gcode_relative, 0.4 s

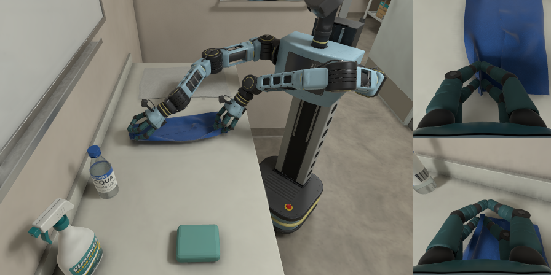R 786 -338 963, 80 -34 -50, -39 -92 0, 0, tips 19 4 128, 19 14 129, -19 5 132, -19 -11 132. L 499 -147 933, 49 -30 -82, -51 -86 0, 0, tips 19 3 132, 19 -6 133, -19 -11 132, -19 4 132. Camera 1187 422 1657, -55 -51 -66, -69 73 1

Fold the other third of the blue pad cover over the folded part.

T1 G91 G1 X-0.2 Y-0.7 Z0.5 A-0.3 B0.5 C0.0 S0.0
T2 G91 G1 X-6.5 Y-9.3 Z19.0 A-0.5 B-0.1 C-0.3 S0.0
